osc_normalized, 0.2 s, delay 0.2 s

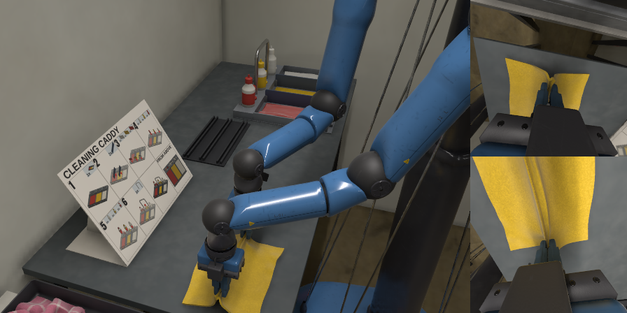R 433 -47 872, 1 0 -100, 79 -61 0, 6. L 553 111 873, 0 0 -100, 79 -61 0, 8. Base. Camera 749 770 1708, -27 -78 -56, -95 33 0

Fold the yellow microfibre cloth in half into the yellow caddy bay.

[0.004, -0.005, 0.127, 0.000, 0.000, 0.000, 0.90, -0.003, 0.000, 0.126, 0.000, 0.000, 0.000, 0.86, 0.000, 0.000, 0.000]
